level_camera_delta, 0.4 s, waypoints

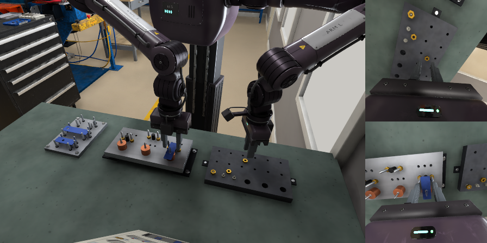R -35 491 512, 0 100 0, 96 0 -27, 34. L 205 493 488, 0 100 0, -2 0 100, 24. Base. Camera 571, 0 61 79, 100 0 0

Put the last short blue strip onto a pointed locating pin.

R498474501 B500500500
